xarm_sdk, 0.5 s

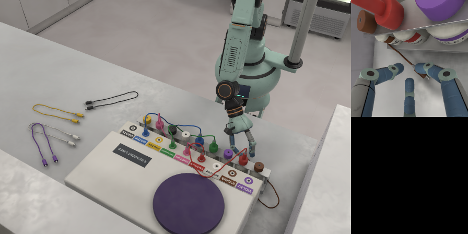R 519 228 45, 36 59 -73, -38 -62 -69, 24, tips 0 -20 147, 17 10 147, -17 10 147. Base. Camera 1360 392 1027, -62 -35 -70, -50 86 1
arm.set_servo_cartesian([519.4, 228.0, 44.8, -136.6, -0.1, -31.4])
arm.set_gripper_position(144)
arm.move_thumb(0.0, -20.1, 146.7)
arm.move_index(17.4, 9.9, 146.8)
arm.move_middle(-17.2, 10.2, 146.8)
base.move(0.0, 0.0, 0.0)

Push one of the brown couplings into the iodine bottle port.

arm.set_servo_cartesian([520.7, 228.5, 40.2, -136.6, 0.0, -31.4])
arm.set_gripper_position(145)
arm.move_thumb(0.0, -20.2, 146.7)
arm.move_index(17.5, 9.9, 146.8)
arm.move_middle(-17.0, 10.4, 146.9)
